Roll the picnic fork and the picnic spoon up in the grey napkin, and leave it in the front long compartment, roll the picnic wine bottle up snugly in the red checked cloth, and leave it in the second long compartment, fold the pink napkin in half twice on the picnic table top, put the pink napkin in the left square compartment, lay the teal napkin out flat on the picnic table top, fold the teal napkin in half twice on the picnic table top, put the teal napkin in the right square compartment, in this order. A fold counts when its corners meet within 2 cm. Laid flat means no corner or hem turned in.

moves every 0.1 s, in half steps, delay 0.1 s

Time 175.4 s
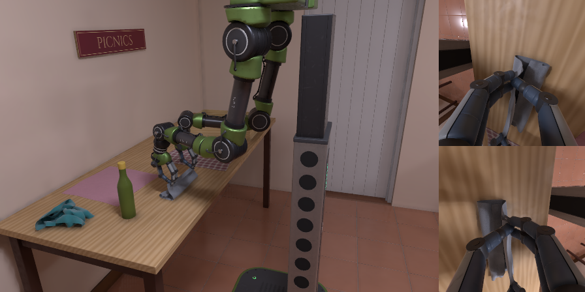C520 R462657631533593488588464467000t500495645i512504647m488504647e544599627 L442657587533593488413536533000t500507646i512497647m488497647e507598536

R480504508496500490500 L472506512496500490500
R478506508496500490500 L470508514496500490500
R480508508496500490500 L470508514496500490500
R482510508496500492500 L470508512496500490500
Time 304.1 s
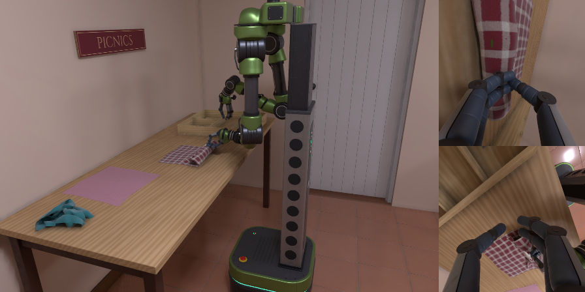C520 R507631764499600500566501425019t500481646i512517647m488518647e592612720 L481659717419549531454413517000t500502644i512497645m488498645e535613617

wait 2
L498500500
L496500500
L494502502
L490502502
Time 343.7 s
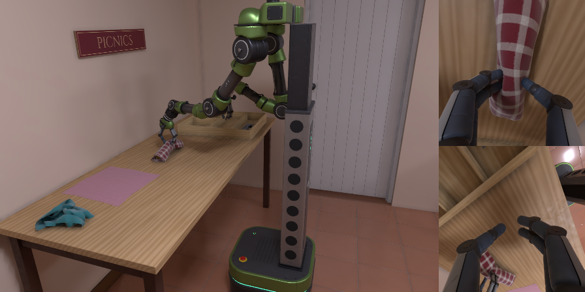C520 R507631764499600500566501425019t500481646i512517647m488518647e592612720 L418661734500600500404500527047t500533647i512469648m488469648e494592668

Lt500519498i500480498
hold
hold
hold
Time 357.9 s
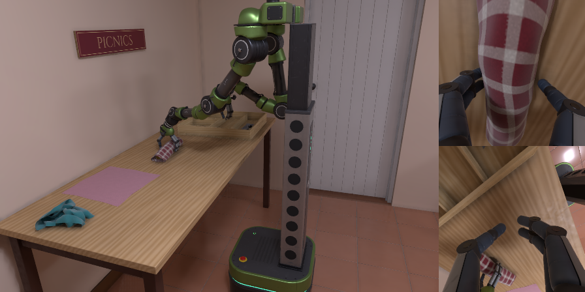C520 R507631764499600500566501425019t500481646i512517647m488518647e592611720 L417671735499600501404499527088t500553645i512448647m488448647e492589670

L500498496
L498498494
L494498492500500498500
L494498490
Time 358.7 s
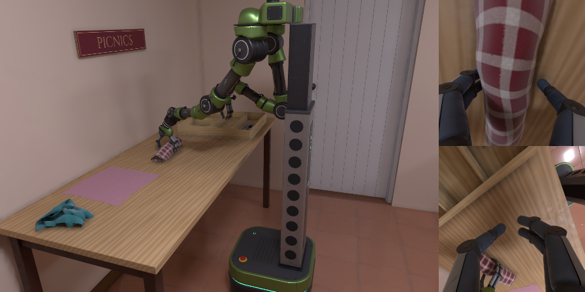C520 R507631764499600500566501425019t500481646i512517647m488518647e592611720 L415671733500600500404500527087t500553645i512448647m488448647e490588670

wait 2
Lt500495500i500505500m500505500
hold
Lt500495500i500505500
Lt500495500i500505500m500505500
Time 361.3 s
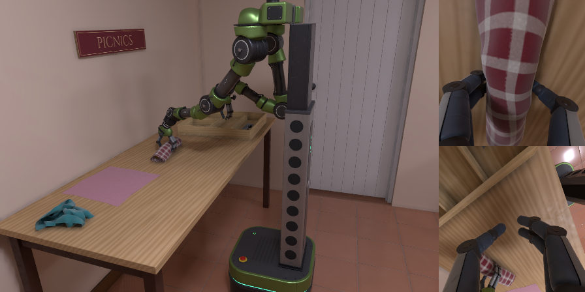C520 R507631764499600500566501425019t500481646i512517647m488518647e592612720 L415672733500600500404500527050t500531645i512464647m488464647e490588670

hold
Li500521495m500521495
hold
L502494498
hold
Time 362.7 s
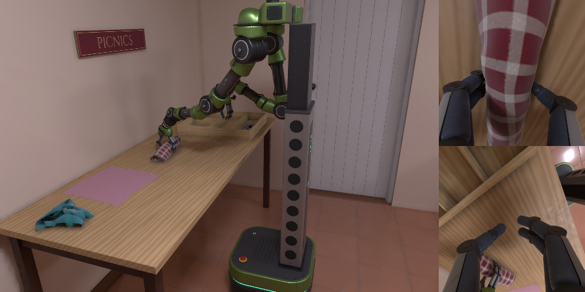C520 R507631764499600500566501425019t500481646i512517647m488518647e592611720 L415671733500600500404500527047t500529644i512465646m488465646e490589669

hold
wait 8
L502490498
L504488498
L504484498
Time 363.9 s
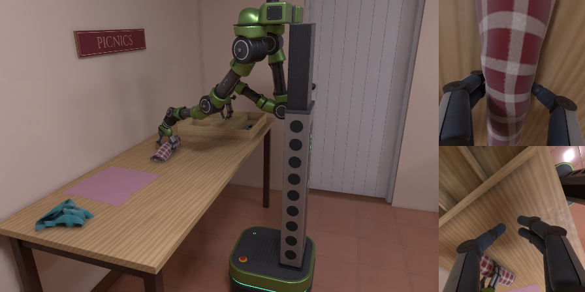C520 R507631764499600500566501425019t500481646i512517647m488518647e592611720 L415671733500600500404500527047t500529644i512465646m488465646e491589669

L504482496
L504480496
L504478498
L504474498
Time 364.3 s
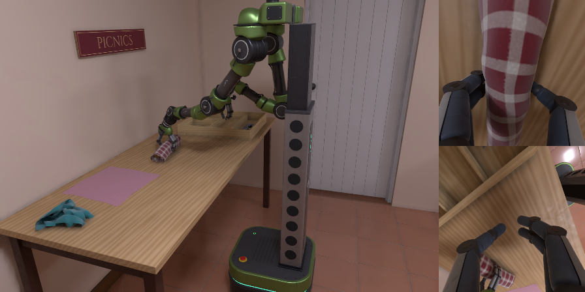C520 R507631764499600500566501425019t500481646i512517647m488518647e592611720 L415669732500600500404500528047t500529644i512465646m488465646e492590668

L504472498
L504474496
L504478496
L504480496
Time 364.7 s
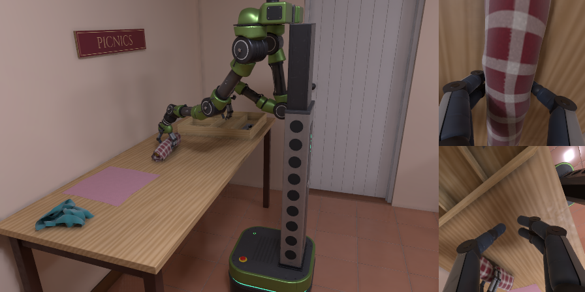C520 R507631764499600500566501425019t500481646i512517647m488518647e592611720 L416666732500600500404500527047t500529644i512465646m488465646e493592667

L504482498
hold
Lm500521495
hold
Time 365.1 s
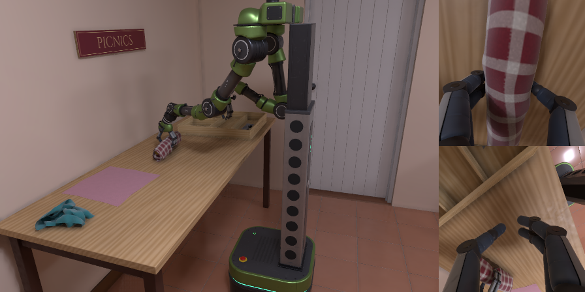C520 R507631764499600500566501425019t500481646i512517647m488518647e592611720 L416664732500600500404500527047t500529644i512465646m488465646e493592667

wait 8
L502496498
hold
hold
L500494498
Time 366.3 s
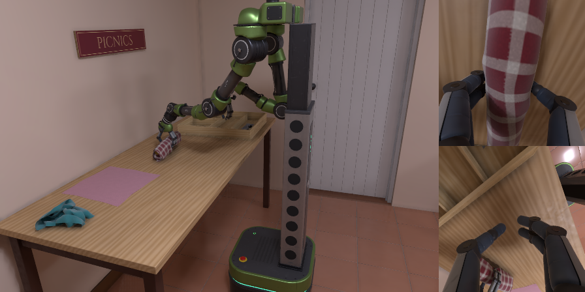C520 R507631764499600500566501425019t500481646i512517647m488518647e592611720 L416664732500600500404500527047t500529644i512465646m488465646e493592667

hold
hold
L502494498
hold
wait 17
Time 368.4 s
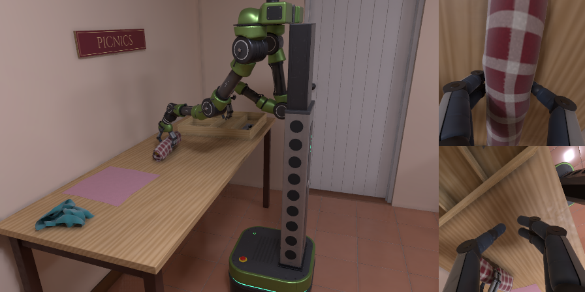C520 R507631764499600500566501425019t500481646i512517647m488518647e592611720 L416665732500600500404500527047t500528644i512465646m488465646e493592667

hold
R504498498 L504488498
L506484496
R506496500 L510480496
R508496500 L512476498
R510496502500502500500 L514470498
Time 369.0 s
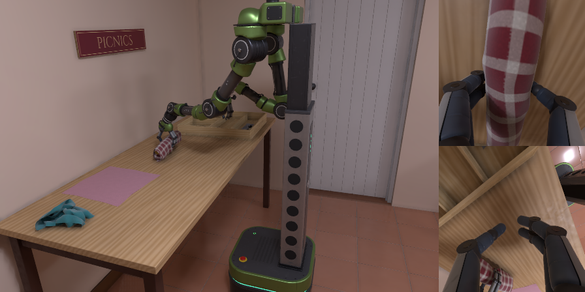C520 R508631765499600500566501425019t500481646i512517647m488518647e592611720 L417663732500600500404500527046t500528644i512465646m488465646e494593666

R510496502 L518466498
R512494502 L522464498
R514494502500502500500 L524460500498502500500m500521495
R514494504 L528456500
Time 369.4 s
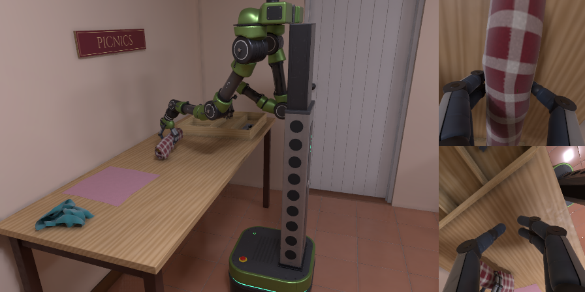C520 R509631765499600500566501425019t500481646i512517647m488518647e593611719 L420658732500600500404500528046t500528644i512465646m488465646e497595665

R516494504500502500500 L532456500t500476492
R516492506500502500500 L536458498500502500500i500521495
R516492506500502498500 L536462498
R516492506500504498500 L538468496500502500500
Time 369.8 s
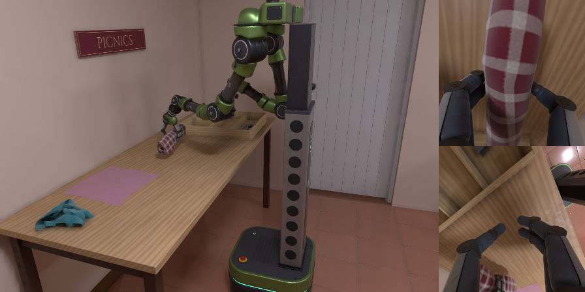C520 R512630766499600500565500424019t500481646i512517647m488518647e593611718 L425652732500600500404500529046t500528644i512465646m488465646e500598663

R516494504 L538472498500502500500
R516494504 L538474498
R516494504500504500500 L540474498500502500500
R516494506 L542474500500502500500
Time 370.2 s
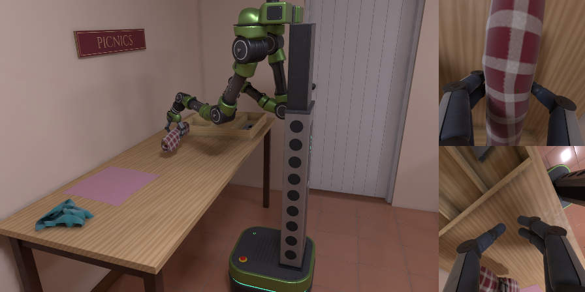C520 R514629768500600500563500423019t500481646i512517647m488518647e594611717 L431648732499600500405499530046t500528644i512465646m488465646e504600661

R518494506500504500500 L544476499
R518494506502504500500 L544478501500502500500
R518494506502506500500 L546480499
R516494506 L548480499500504498500
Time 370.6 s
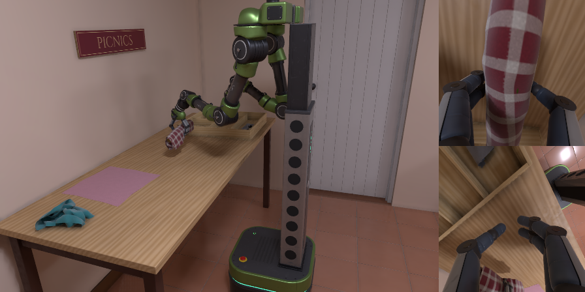C520 R517628769500600500561500421019t500481646i512517647m488518647e595610716 L438646732499600500405499531046t500528644i512465646m488465646e508602659

R516496506500506500500 L550480501
R516496506 L550482501
R518496508500504500500 L552484501500502500500
R518494508500504500500 L554484501
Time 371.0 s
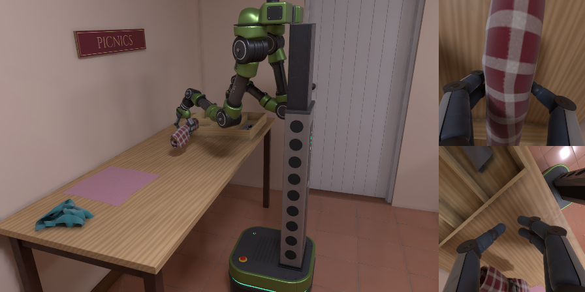C520 R519628770500600500559500419019t500481646i512517647m488518647e595610714 L446643733500600500405500532046t500528644i512465646m488465646e512604658

R518494508500506500500 L556484501500502500500
R516494508 L558484503
R516496508500506500500 L558486503500502500500
R514496506 L556490503
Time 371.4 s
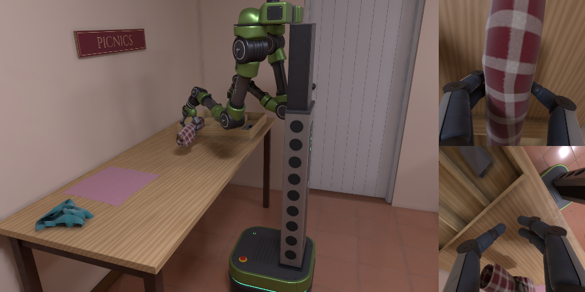C520 R522627772500600500557500418019t500481646i512517647m488518647e595610713 L456642734499600500406499533046t500528644i512465646m488465646e516606656

R514496506502504500500 L552490503500502500500
R512496504502504500500 L548492501
R512496504 L542492502
R510496502500502500500 L538494500500502498500
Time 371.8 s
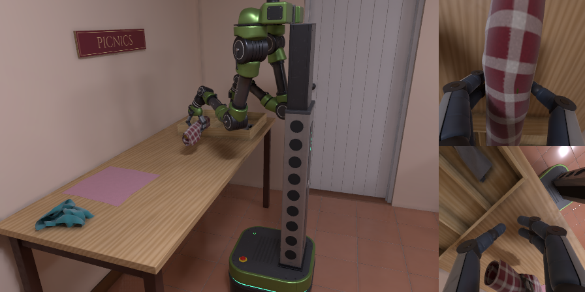C520 R524627773500600500555500416019t500481646i512517647m488518647e595610712 L464641734499600500406499534046t500528644i512465646m488465646e520607654

R508498502500502500500 L532492500
R506498502 L526494500
R504498502500502500500 L520494500
hold
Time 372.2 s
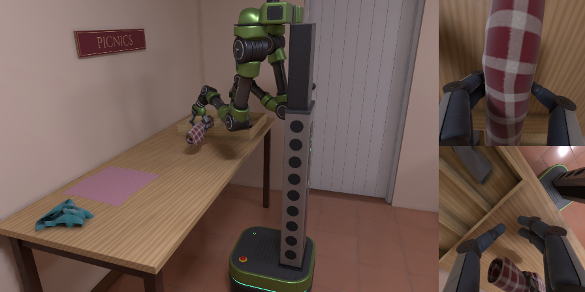C520 R524627774500600500554500416019t500481646i512517647m488518647e594610711 L468641735500600500406500535046t500528644i512465646m488465646e521608654

hold
L504494498
Lm500521495
hold
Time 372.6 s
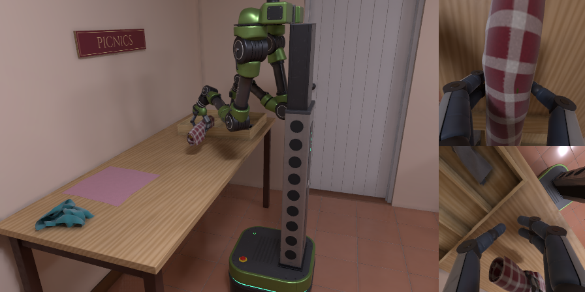C520 R524626774500600500554500416019t500481646i512517647m488518647e594610711 L469641735500600500406500535046t500528644i512465646m488465646e521608653

hold
hold
hold
R504496496
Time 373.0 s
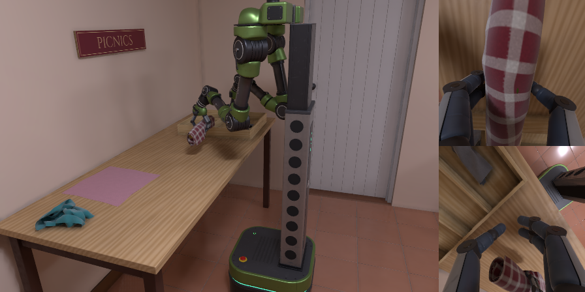C520 R524626774500600500554500416019t500481646i512517647m488518647e594610711 L469641735500600500406500535046t500528644i512465646m488465646e521608653

hold
hold
R502498496
hold
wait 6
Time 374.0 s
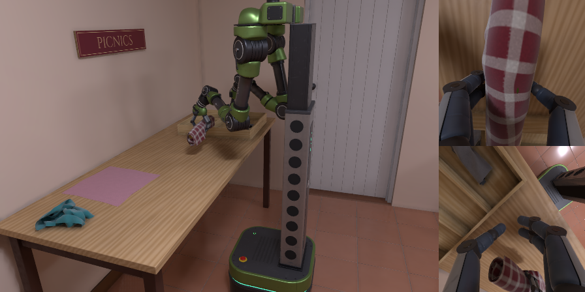C520 R525626774500600500554500416019t500481646i512517647m488518647e594610711 L469641735500600500406500535046t500528644i512465646m488465646e521608653

hold
hold
hold
hold
Lm500521495
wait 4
B500496500
B500489500
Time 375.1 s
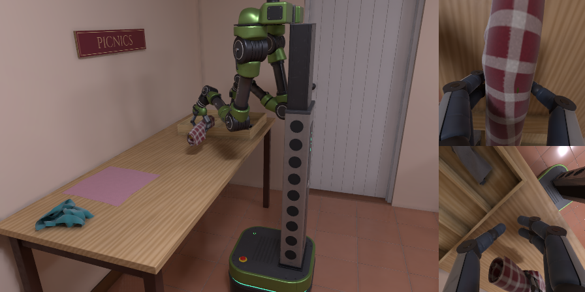C520 R525626774500600500554500416019t500481646i512517647m488518647e595610712 L469641735500600500406500535046t500528644i512465646m488465646e522608654

B500482500
B500475500
Li500522495 B500467500
B500460500
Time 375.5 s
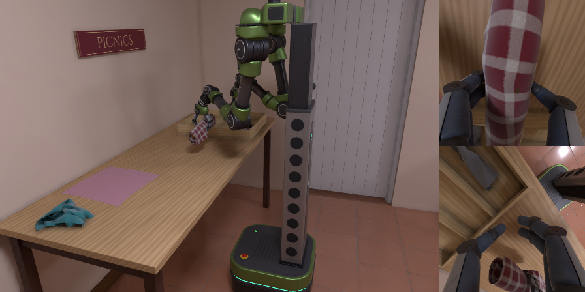C520 R528626784500600500554500416019t500481646i512517647m488518647e598610722 L472641745500600500406500535046t500528644i512465646m488465646e525608664

B499455499
B499450499
B500445500
B500442500
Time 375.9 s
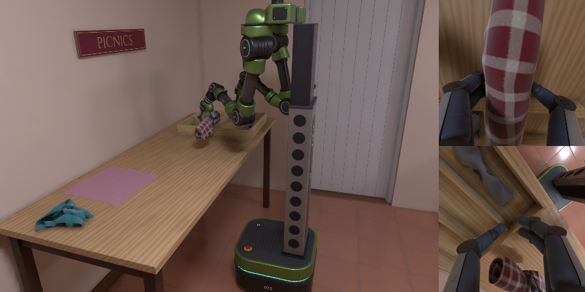C520 R536626804500600500553500415019t500481646i512517647m488518647e606610742 L480641765500600500406500535046t500528644i512465646m488465646e533608684

B499439500
B499437499
B500435499
B500435500
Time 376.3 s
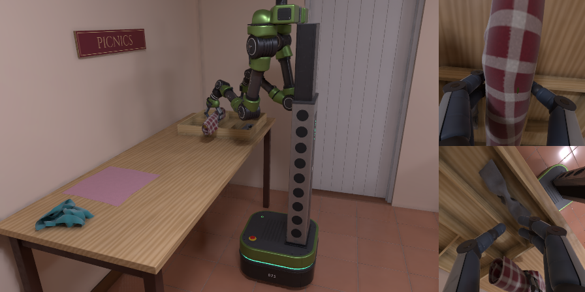C520 R546626831500600500553500415019t500481646i512517647m488518647e616610768 L490641792500600500406500535046t500528644i512465646m488465646e543608710

B500436500
B499438499
B499440499
B500443500
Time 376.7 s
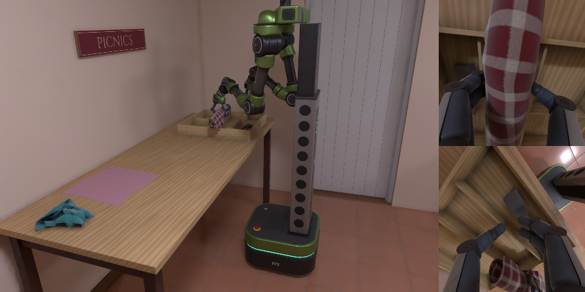C520 R556626857500600500553500415019t500481646i512517647m488518647e626610793 L500641818500600500406500535046t500528644i512465646m488465646e552608736

B500448500
B500453500
B500458500
B500464500
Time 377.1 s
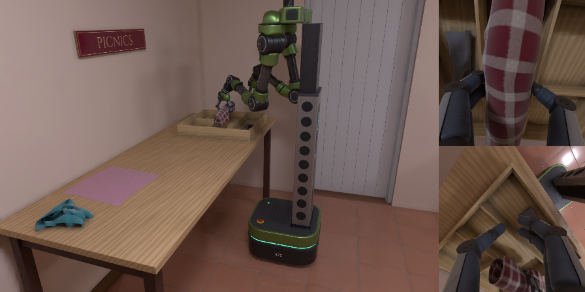C520 R564626877500600500553500415019t500481646i512517647m488518647e633610813 L508641838500600500406500535046t500528644i512465646m488465646e560608756

B499471500
B500478500
B500485500
hold
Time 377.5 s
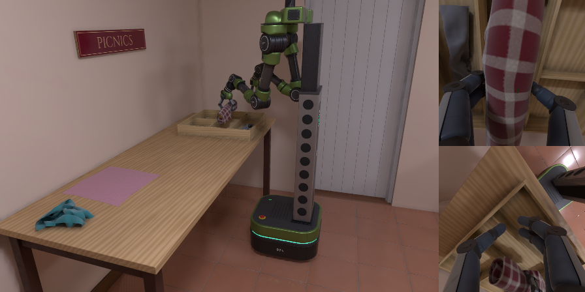C520 R567626886500600500553500415019t500481646i512517647m488518647e637610823 L511641847500600500406500535046t500528644i512465646m488466646e563608765

hold
hold
hold
hold
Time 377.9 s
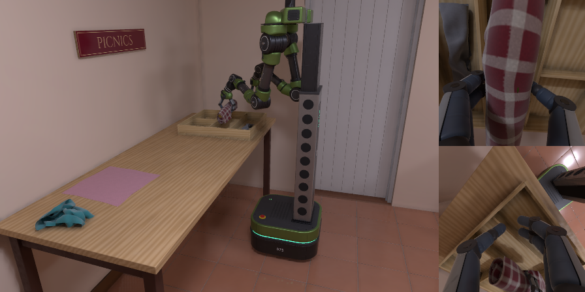C520 R567626885500600500553500415019t500481646i512517647m488518647e637610823 L511641846500600500406500535045t500528644i512465646m488466646e563608765

R504500502
hold
hold
hold
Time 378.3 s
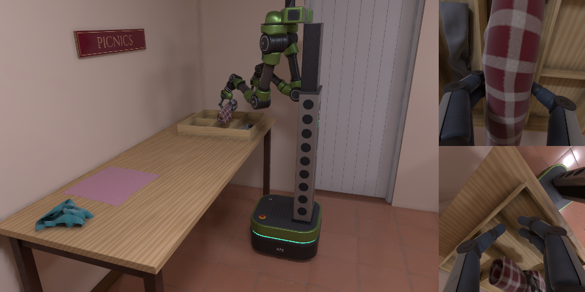C520 R567626886500600500553500415019t500481646i512517647m488518647e637610823 L511641847500600500406500535045t500528644i512465646m488466646e563608766

L502496496
L502500498
L502506498
L500512500
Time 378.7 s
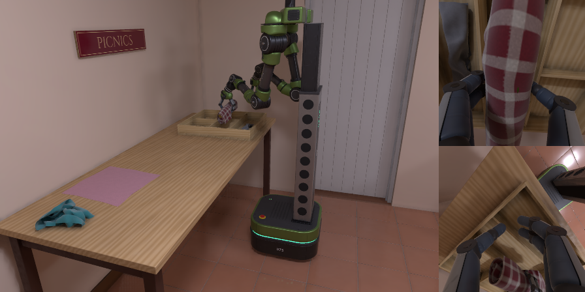C520 R567626886500600500553500415019t500481646i512517647m488518647e637610823 L511642847500600500406500535045t500528644i512465646m488466646e564608765

L500518500
L500524500
L500526498
L500526498
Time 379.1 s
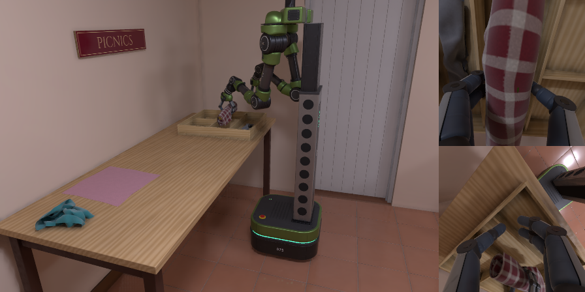C520 R567626886500600500553500415019t500481646i512517647m488518647e637610823 L511647847500600500406500535045t500528644i512465646m488466646e564608765

L500526498
L500526500
L500528500
L500526500
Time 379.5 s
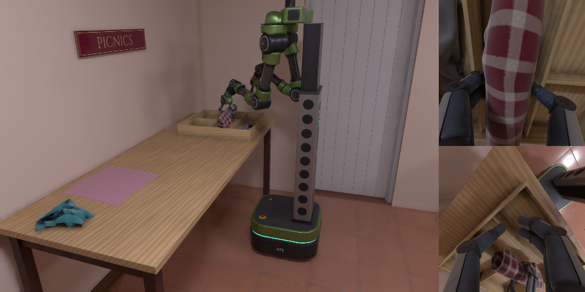C520 R567626886500600500553500415019t500481646i512517647m488518647e637610823 L511652848500600500406500535045t500528644i512465646m488466646e564608764

L500526500
L500526500
L500528500
L500526500
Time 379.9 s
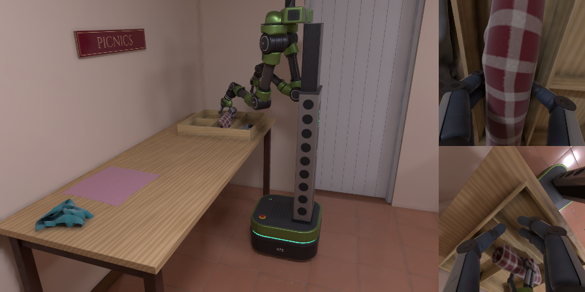C520 R567626886500600500553500415019t500481646i512517647m488518647e637610823 L511658848500600500406500535045t500528644i512465646m488466646e564608764

L502524500
L502518500
L502514498
L502508498
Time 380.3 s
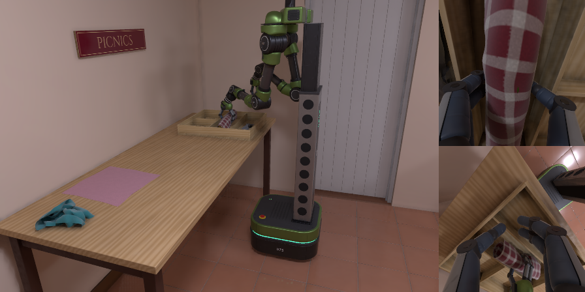C520 R567626886500600500553500415019t500481646i512517647m488518647e637610823 L511662848500600500406500535045t500528644i512465646m488466646e564608764

hold
hold
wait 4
L500496498
L502500498
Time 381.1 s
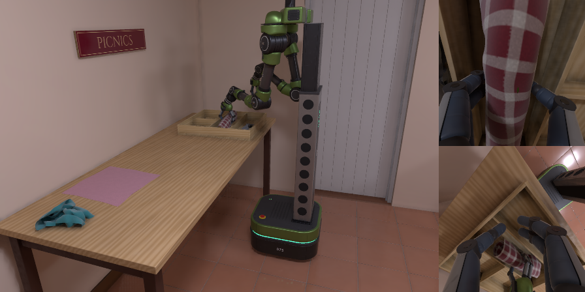C520 R567626886500600500553500415019t500481646i512517647m488518647e637610823 L511663848500600500406500535045t500528644i512465646m488466646e564608764

L502502498
L502502498
L502502498
L502502498
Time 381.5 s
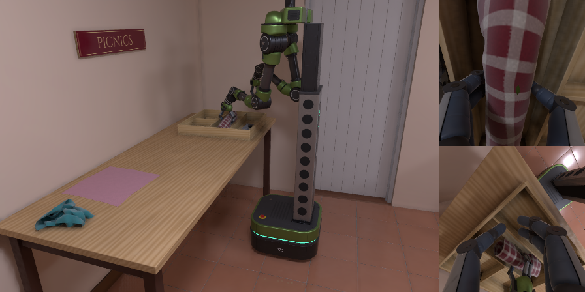C520 R567626886500600500553500415019t500481646i512517647m488518647e637610823 L511665848500600500406500535045t500528644i512465646m488466646e564609764

L502502498
L502502498
L504502496
L504504496
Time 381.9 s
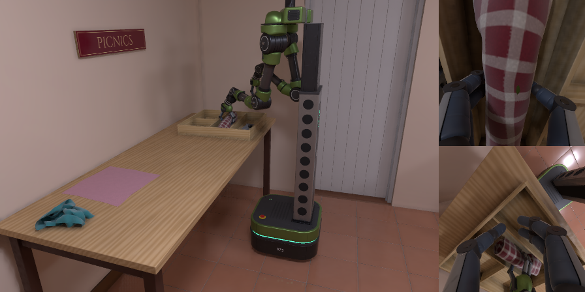C520 R567626886500600500553500415019t500481646i512517647m488518647e637610823 L511666848500600500406500535045t500528644i512465646m488466646e564609764

L504504496
L502504498
L502502498
L502502500502500502500
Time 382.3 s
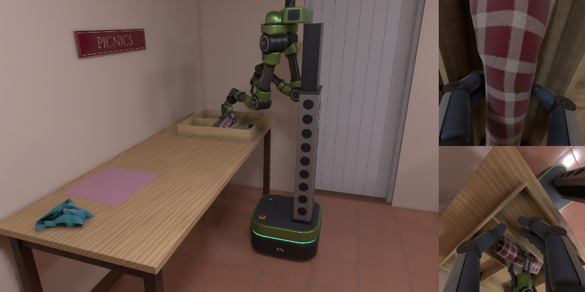C520 R567626886500600500553500415019t500481646i512517647m488518647e637610823 L511668848500600500406500535045t500528644i512465646m488466646e564609764

L504502500
L504504498
L504504496
L502504496
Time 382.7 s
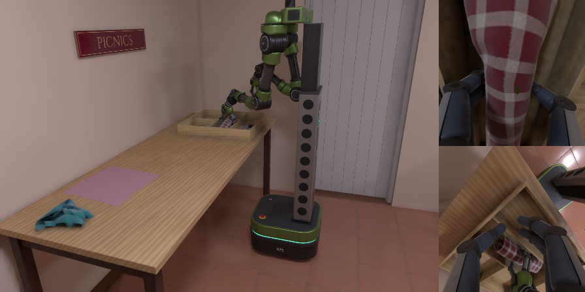C520 R567626886500600500553500415019t500481646i512517647m488518647e637610823 L511669848499600501406499535045t500528644i512465646m488466646e565609763

L502504496t500476492
L502504498m500521495
hold
hold
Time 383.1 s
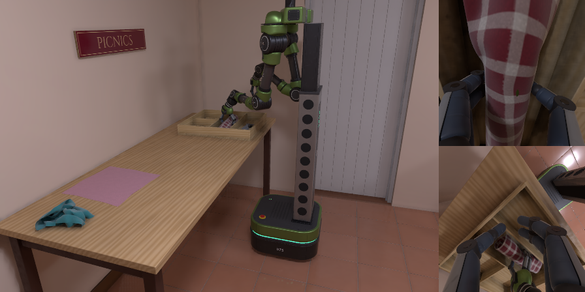C520 R567626886500600500553500415019t500481646i512517647m488518647e637610823 L511670848499600501406499535045t500527644i512466646m488465646e565609763

hold
L502494498
hold
hold
hold
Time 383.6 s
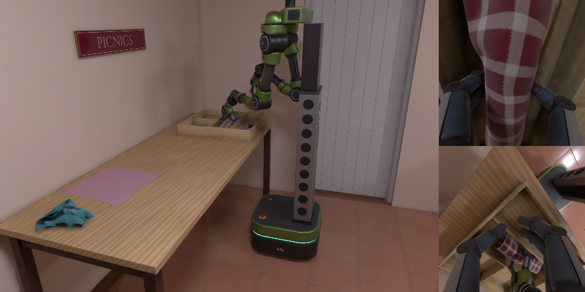C520 R567626886500600500553500415019t500481646i512517647m488518647e637610823 L512670848499600501406499535045t500527644i512466646m488465646e565609763

hold
L502494498
hold
hold
hold
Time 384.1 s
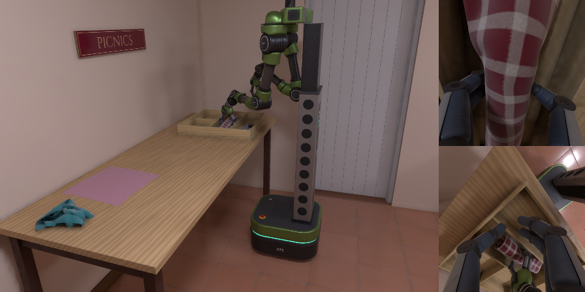C520 R567626886500600500553500415019t500481646i512517647m488518647e637610823 L512670848499600501406499535045t500527644i512466646m488466646e565609763

L502498498t500478493i500520496m500520496
Lt500491498i500509499m500510499
Lt500510501i500495500m500495500
L500498498t500519501i500488500m500489500
